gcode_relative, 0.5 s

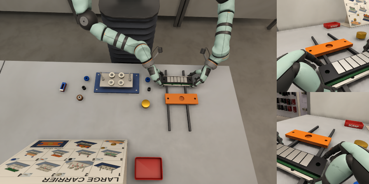R 415 190 20, 1 64 -77, 100 0 1, 35, tips 13 6 105, 12 70 105, 5 36 55. L 414 340 20, 0 -64 -77, -100 0 0, 34, tips 13 -8 104, 13 -72 105, 5 -37 54. Base. Camera 814 41 792, -39 2 -92, -1 100 3

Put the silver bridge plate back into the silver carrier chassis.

T1 G91 G1 X-0.4 Y-0.2 Z60.6 A0.0 B0.0 C0.0 S19.9
T1 M100 (middle) 0.0 1.0 -1.5
T2 G91 G1 X-0.2 Y0.7 Z60.3 A0.0 B0.0 C0.0 S19.1
T2 M100 (middle) 0.0 -1.0 -0.8
